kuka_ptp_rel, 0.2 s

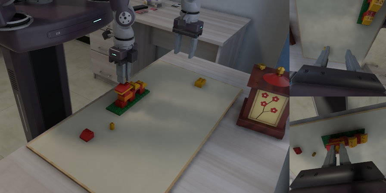R joints -45 27 41 99 0 13 43, 290 45 114, 0 0 -100, -3 100 0, 15. L joints 11 26 26 105 0 22 79, 406 259 174, 0 0 -100, -100 -1 0, 49. Torso joints 741. Base. Camera 791 -567 583, -46 69 -57, 81 58 5

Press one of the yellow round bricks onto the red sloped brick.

R: PTP_REL {A1 0.28, A2 0.21, A3 -0.20, A4 -0.22, A5 -0.27, A6 0.42, A7 1.57}
R: GRIP(0.4)
L: PTP_REL {A1 -0.03, A2 -0.02, A3 0.00, A4 0.01, A5 -0.03, A6 0.00, A7 0.06}
